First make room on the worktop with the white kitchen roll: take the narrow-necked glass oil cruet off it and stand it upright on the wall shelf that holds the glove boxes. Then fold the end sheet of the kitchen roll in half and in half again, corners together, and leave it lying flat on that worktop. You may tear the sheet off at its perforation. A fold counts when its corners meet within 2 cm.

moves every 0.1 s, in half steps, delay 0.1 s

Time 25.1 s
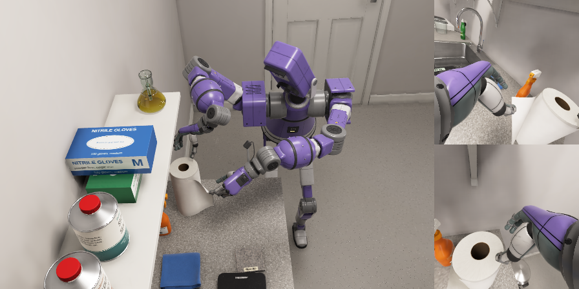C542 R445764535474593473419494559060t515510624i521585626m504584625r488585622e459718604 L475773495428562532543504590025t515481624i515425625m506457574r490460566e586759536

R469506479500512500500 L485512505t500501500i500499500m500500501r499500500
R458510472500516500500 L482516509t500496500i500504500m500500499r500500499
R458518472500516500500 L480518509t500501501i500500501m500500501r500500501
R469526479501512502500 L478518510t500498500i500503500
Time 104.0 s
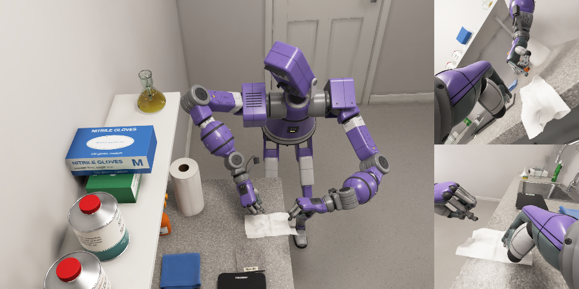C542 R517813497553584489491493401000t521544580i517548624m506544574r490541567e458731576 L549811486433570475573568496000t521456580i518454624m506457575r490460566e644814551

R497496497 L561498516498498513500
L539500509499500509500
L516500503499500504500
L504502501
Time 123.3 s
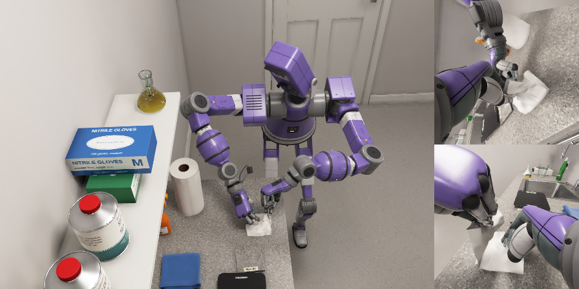C542 R509818492550586491492494400000t521544580i517547624m506544574r490541567e458733575 L523807492483587454599516495000t515461625i516447626m506455562r490457555e623785533

R426470548507530508500 L471512497499494485500
R421472558509536507500 L461516497497490480500e444472492
R424472559509536507500 L454520497498488477500
R433476551508532506500 L454524497498488477500
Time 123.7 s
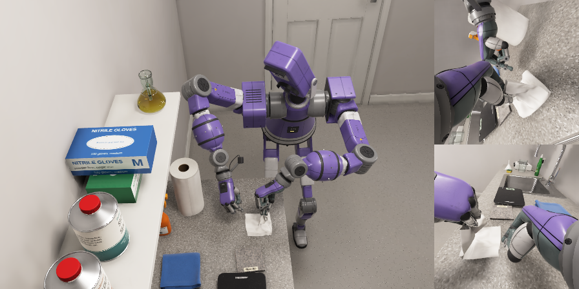C542 R493811502543589485471498404000t521544580i517548624m506544574r490541567e460721589 L517810492496588453600505500000t515461625i516447626m506455562r490457555e611780531

R447482540506526504500 L458530496499488479500
R468490524506514504500 L464532496499490479500e434478507
R489496510503506503500 L471532496500492481500e446470509
R499500503 L478530497499494485500
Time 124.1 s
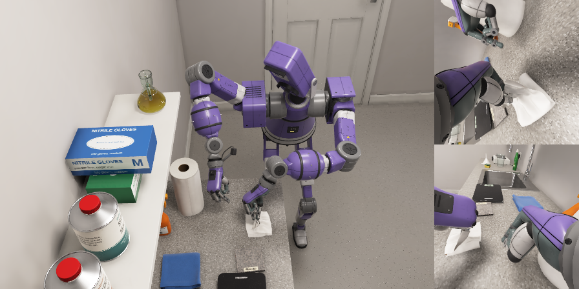C542 R483808509538591482457500410000t521544580i517548624m506544574r490541567e464715595 L509816491514587453599489508000t515461625i516447626m506455562r490457555e596776532

L482528498500496487500
L487526498500496487500
R500500500 L489524500500498489500
L492518501499500492500
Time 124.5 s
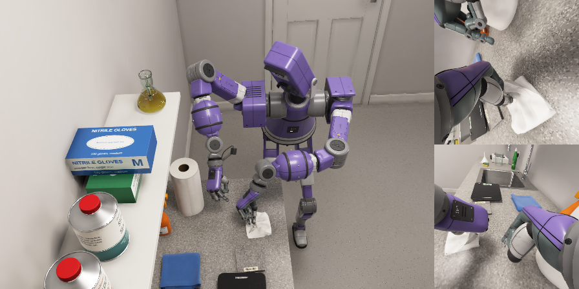C542 R483808509538591481456500410000t521544580i517548624m506544574r490541567e464715594 L506822490524585454597479511000t515461625i516447626m506455562r490457555e588776534

L496512501500500494500
L498504501
hold
hold
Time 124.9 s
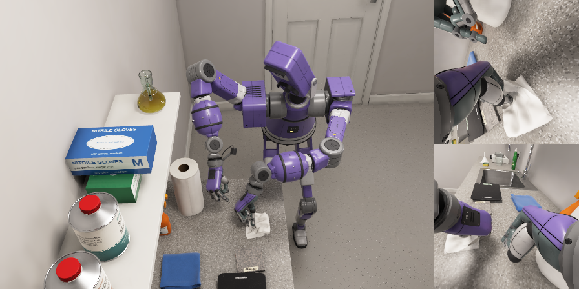C542 R483808509538591481456500410000t521544580i517548624m506544574r490541567e464715594 L505824490527585454596476512000t515461625i516447626m506455562r490457555e586776535

hold
Lt501488496i502511496m500500501r500500501
Lt500498498i500501499m500501505r500501505
Lt500508499i499490500m500501506r500503507
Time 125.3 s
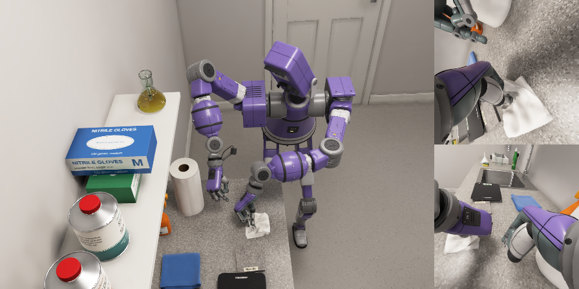C542 R483808509538591481456500410000t521544580i517548624m506544574r490541567e464715594 L505824490527585454596476511000t515461625i516446626m506455564r490457557e586776535

Lt500512499i499488499m500502508r500501506
Lt500513500i499487499m500500503r500501506
Lt500507500i499493499m500500502
Li499498500m500500502
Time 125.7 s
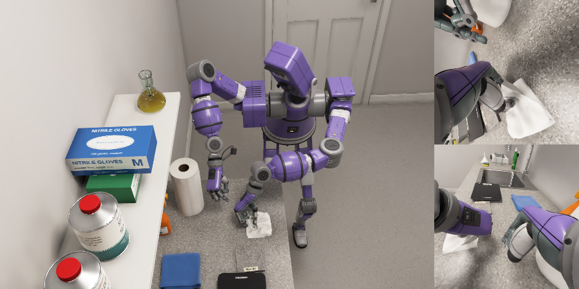C542 R483808509538591481456500410000t521544580i517548624m506544574r490541567e464715594 L505824490527585454596476511013t515473624i515434625m506456570r490459565e586776535

Lm500501503
Lm500500502
L500498500m500499502
Lt500499500
L500498500
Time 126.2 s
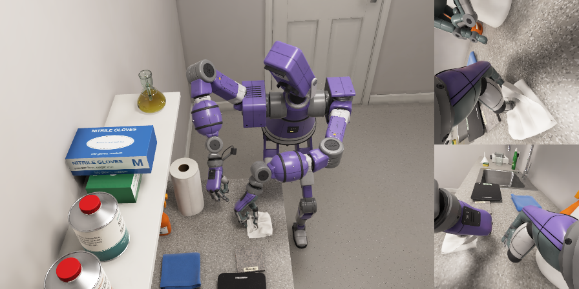C542 R483808509538591481456500410000t521544580i517548624m506544574r490541567e464715594 L505823490527585454596476511013t515473624i515434625m506456574r490460566e586776535

L500498500t500496499i501504499
Lt501492498i502509498m500500498r500500498
L500498500t501488497i502512497m500500497r500500497
L500498500t499503501i499496501m500500501r500500501
L500496500t499507502m500500502
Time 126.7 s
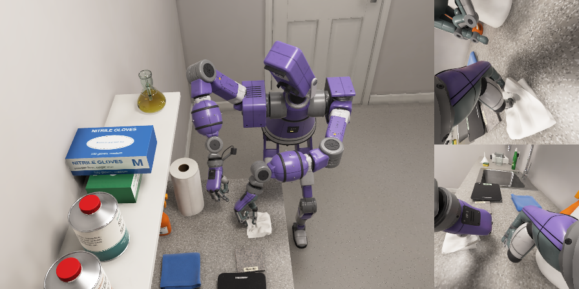C542 R483808509538591481456500410000t521544580i517548624m506544574r490541567e464715594 L505823490527585454596476511000t516464622i517443623m506456572r490460564e586775535

L499492503
L496486506
L493476511
L493468515501500502500
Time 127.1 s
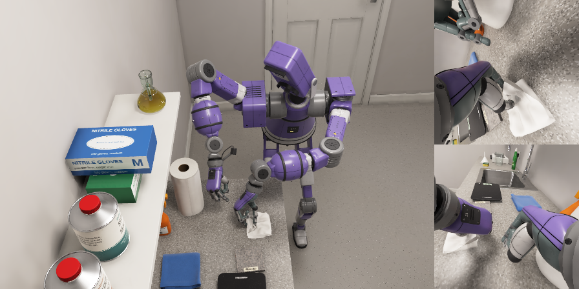C542 R483808509538591481456500410000t521544580i517548624m506544574r490541567e464715594 L505821491527585454596476512012t515472624i515434625m507456574r490460566e586774535

L493462517
L504464516503500508500
L517466513504500516500
L536472506506502523500
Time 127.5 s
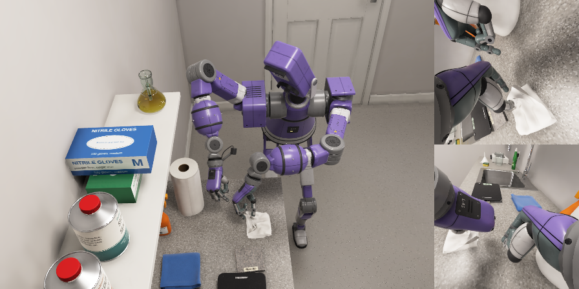C542 R483808509538591481456500410000t521544580i517548624m506544574r490541567e464715594 L505813495523586455597480511013t515473624i515434625m507456574r490460566e590771534

L550474503509502531500
L559478500510502535500
L561484499510502535500
L564492496510502535500
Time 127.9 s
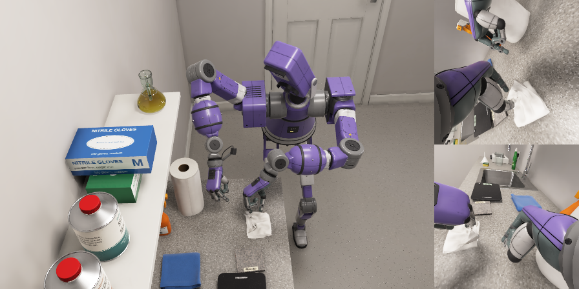C542 R483808509538591481456500410000t521544580i517548624m506544574r490541567e464715595 L514808496502591459600502509013t515473624i515434625m507456574r490460566e611777531

L566500495510502535500
L566506495510504535500
L564508494510504533500
L551508494508502527500
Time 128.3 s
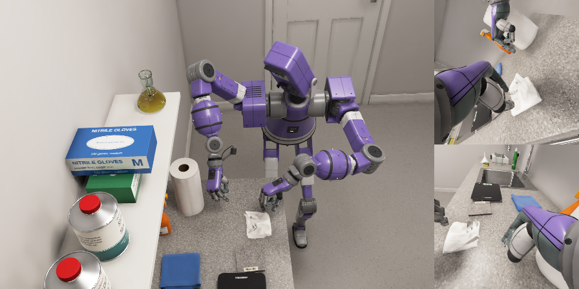C542 R483808509538591481456500410000t521544580i517548624m506544574r490541567e464715595 L527808495478591466596526508013t515473624i515434625m507456574r490460566e631789535

L535506496504500518500
L520504497501500510500
hold
hold
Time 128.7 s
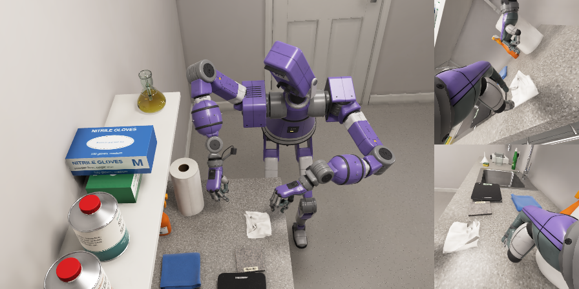C542 R483808509538591481456500410000t521544580i517548624m506544574r490541567e464715595 L533809495467589468592537508013t515473624i515434625m507456574r490460566e638793538

hold
hold
hold
Lt515494500i500489501m499501504r500501501
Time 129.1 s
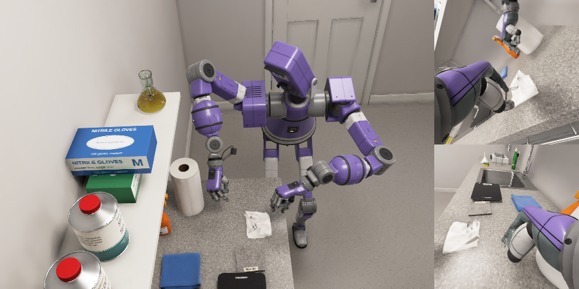C542 R483808509538591481456500410000t521544580i517548624m506544574r490541567e464715594 L533809495467589468592537508013t515473624i515434625m507456574r490460566e638793538

Lt539477492i499461497m498491530r500500518
Lt549458477i506439484m496449551r497477546
Lt536445462i511439473m497404531r493426547
Lt504443455i510463477m500405500r493399513
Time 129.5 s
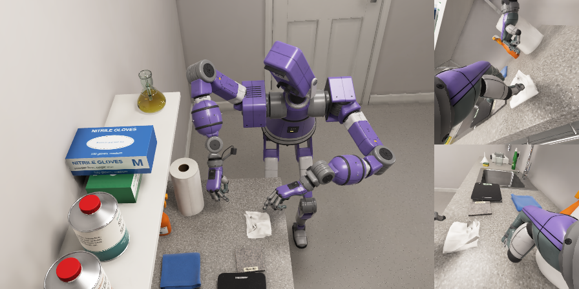C542 R483808509538591481456500410000t521544580i517548624m506544574r490541567e464715594 L533809495467589468593537508028t567435605i520375613m502409627r487437614e637793538

Lt489461469i507483486m502442480r496420486
L501500502t492483486i502497497m502483488r500472487
Lt497500501i498507507m500500499r500497497
L500500500t499515510i491538525m499542518r501525514
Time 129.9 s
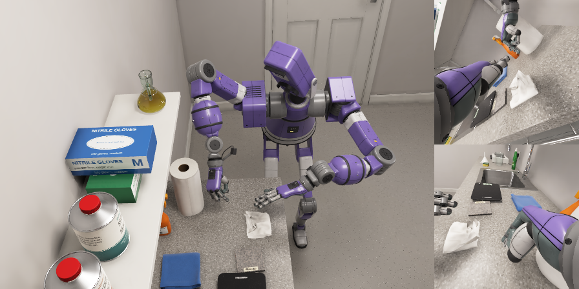C542 R483808509538591481456500410000t521544580i517548624m506544574r490541567e464715594 L533809495467589468593537508026t560398575i525361602m504354608r483363605e638793538

Lt489528514i491570527m500587503r503567510
Lt477540508i495577516m502594467r506591477
Lt468543497i500557501m503559454r506570452
Lt476531493i501525497m502519467r503530453
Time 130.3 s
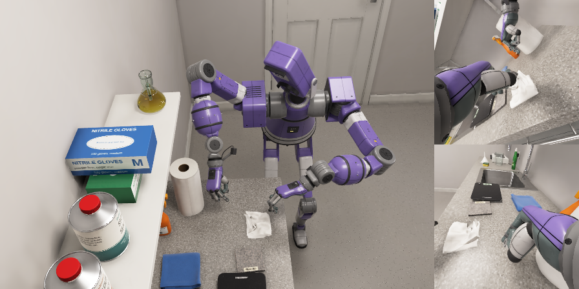C542 R483808509538591481456500410000t521544580i517548624m506544574r490541567e464715594 L533809495467589468593537508000t537437587i517441627m506454589r489455590e638793538

Lt485515495i500507498
Lt494505497m500501494r500500492
R501502497 Lt497503498i500504499m500500495
R509502488498496501500 L495502498503500501500i500504499
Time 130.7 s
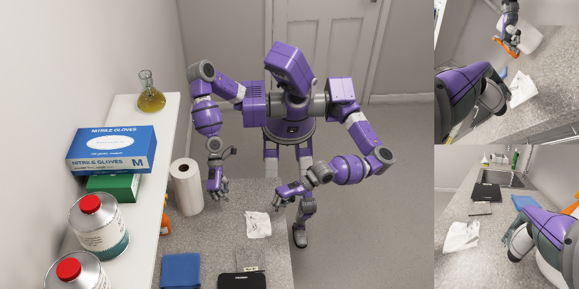C542 R483808509538591481456500410000t521544580i517548624m506544574r490541567e464715594 L533809495467589468593537508000t523454581i517449625m506457576r490460566e638793538

R519506476495492504500 L487506494504502505500
R538510452490488508500 L474512488503502509500t499501500
R554516432486482509500 L464518483504502511500
R557520427486480509500 L462520482506504511500
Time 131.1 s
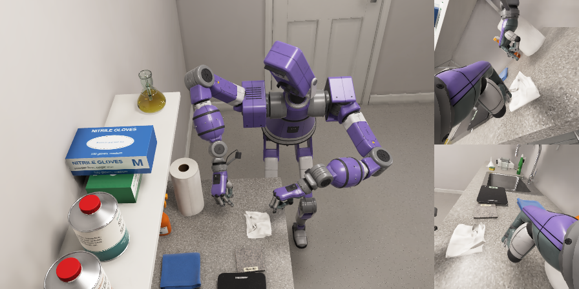C542 R490810500535591479464493407000t521544580i517548624m506544574r490541567e461721586 L528811493462588471590542508000t521456580i517452624m506456574r490460566e633796538

R555524434486482509500 L462522484506504511500
R545528454489488506500 L468526488503502508500e473514497
R534534475492494503500 L475530494501500504500
R524538491496496501500e491538469 L480532497
